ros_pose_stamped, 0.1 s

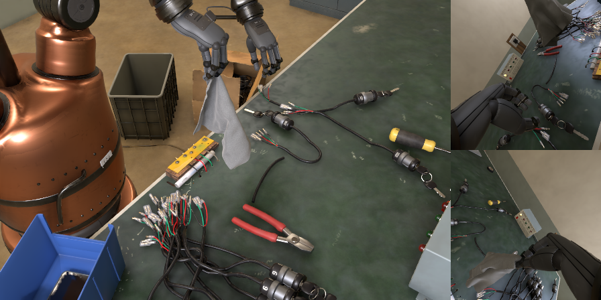R 479 144 303, 0 0 -100, 97 25 0, 0, tips 11 34 106, 15 44 106, 4 42 106, -11 38 102. L 418 388 145, 8 -3 -100, -94 34 -8, 24, tips 12 -21 104, 17 -58 105, 3 -58 105, -11 -58 103. Camera 933 -371 755, -47 55 -69, 79 61 -5
right_pose: {position: {x: 0.4787, y: 0.1437, z: 0.3031}, orientation: {x: -0.613, y: -0.790, z: 0.002, w: 0.001}}
right_gripper: {position: 0.0000}
right_thumb: {thumb_x: 0.0111, thumb_y: 0.0343, thumb_z: 0.1058}
right_index: {index_x: 0.0152, index_y: 0.0439, index_z: 0.1058}
right_middle: {middle_x: 0.0039, middle_y: 0.0423, middle_z: 0.1062}
right_ring: {ring_x: -0.0106, ring_y: 0.0380, ring_z: 0.1021}
left_pose: {position: {x: 0.4182, y: 0.3879, z: 0.1451}, orientation: {x: -0.574, y: 0.817, z: -0.034, w: 0.024}}
left_gripper: {position: 0.0241}
left_thumb: {thumb_x: 0.0122, thumb_y: -0.0210, thumb_z: 0.1044}
left_index: {index_x: 0.0173, index_y: -0.0579, index_z: 0.1054}
left_middle: {middle_x: 0.0029, middle_y: -0.0575, middle_z: 0.1051}
left_ring: {ring_x: -0.0109, ring_y: -0.0583, ring_z: 0.1025}

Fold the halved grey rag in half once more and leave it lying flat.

right_pose: {position: {x: 0.4787, y: 0.1437, z: 0.3032}, orientation: {x: -0.613, y: -0.790, z: 0.002, w: 0.001}}
right_gripper: {position: 0.0006}
right_thumb: {thumb_x: 0.0143, thumb_y: 0.0580, thumb_z: 0.0972}
right_index: {index_x: 0.0164, index_y: 0.0295, index_z: 0.0999}
right_middle: {middle_x: 0.0042, middle_y: 0.0352, middle_z: 0.1025}
right_ring: {ring_x: -0.0106, ring_y: 0.0379, ring_z: 0.1021}
left_pose: {position: {x: 0.4184, y: 0.3878, z: 0.1451}, orientation: {x: -0.574, y: 0.817, z: -0.033, w: 0.024}}
left_gripper: {position: 0.0245}
left_thumb: {thumb_x: 0.0120, thumb_y: -0.0210, thumb_z: 0.1045}
left_index: {index_x: 0.0176, index_y: -0.0582, index_z: 0.1054}
left_middle: {middle_x: 0.0029, middle_y: -0.0576, middle_z: 0.1051}
left_ring: {ring_x: -0.0109, ring_y: -0.0585, ring_z: 0.1025}
